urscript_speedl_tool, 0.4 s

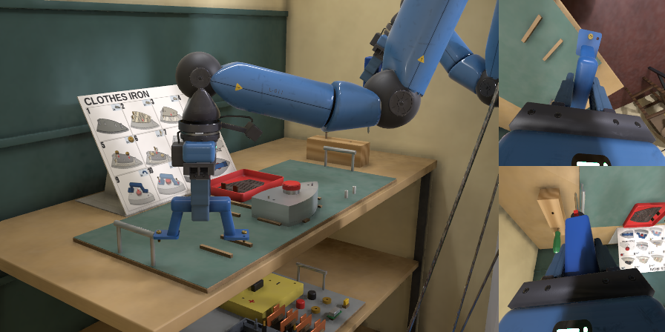R 340 138 1528, -45 86 22, -44 0 -90, 46. L -79 301 846, 0 100 0, 3 0 -100, 32. Base. Camera 427, 0 26 97, 100 -1 0

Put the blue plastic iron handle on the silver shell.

speedl(in_tool([0.000, 0.000, 0.000, 0.00, 0.00, 0.00]), a=5) # right
rq_move(157) # right
speedl(in_tool([0.065, -0.109, -0.052, 0.00, 0.01, 0.82]), a=5) # left
rq_move(255) # left
set_base([0.000, 0.000, 0.000])
